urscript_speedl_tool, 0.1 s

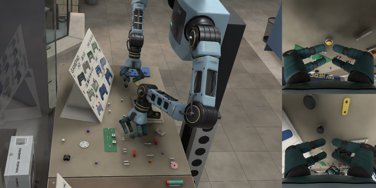R 73 1016 1503, -1 94 -34, 100 0 -3, 12, tips 19 -14 109, 19 14 109, -19 14 109, -19 -13 109. L 81 1047 1133, -23 94 -25, 73 0 -68, 14, tips 19 15 109, 19 -15 109, -19 -15 109, -19 15 109. Base. Camera 1069, 7 58 81, 99 -12 0

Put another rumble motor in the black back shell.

speedl(in_tool([0.000, 0.000, 0.000, 0.00, 0.00, 0.00]), a=5) # right
rq_move(228) # right
set_thumb([0.000, 0.000, 0.000]) # right
set_index([0.000, 0.000, 0.000]) # right
set_middle([0.000, 0.000, 0.000]) # right
set_ring([0.000, 0.000, 0.000]) # right
speedl(in_tool([0.007, 0.002, 0.010, 0.00, 0.00, 0.00]), a=5) # left
rq_move(222) # left
set_thumb([0.000, 0.000, 0.000]) # left
set_index([0.000, 0.000, 0.000]) # left
set_middle([0.000, 0.000, 0.000]) # left
set_ring([0.000, 0.000, 0.000]) # left
set_base([0.000, 0.000, 0.00])
